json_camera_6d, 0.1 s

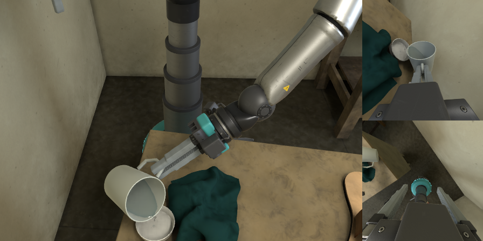R -278 -254 656, 0 69 72, -68 -52 51, 80. L -42 98 622, -81 57 12, -53 -64 -56, 8. Camera 1473, 0 -69 -72
{"right": {"position": [-0.278, -0.254, 0.656], "rotation": [-0.729, 0.493, -0.475, -0.684, -0.524, 0.507], "gripper": 0.080}, "left": {"position": [-0.042, 0.098, 0.622], "rotation": [0.246, 0.514, -0.822, -0.532, -0.638, -0.557], "gripper": 0.008}}

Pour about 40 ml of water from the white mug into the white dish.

{"right": {"position": [-0.278, -0.254, 0.656], "rotation": [-0.729, 0.493, -0.475, -0.685, -0.524, 0.507], "gripper": 0.080}, "left": {"position": [-0.042, 0.098, 0.621], "rotation": [0.249, 0.519, -0.818, -0.524, -0.638, -0.564], "gripper": 0.000}}
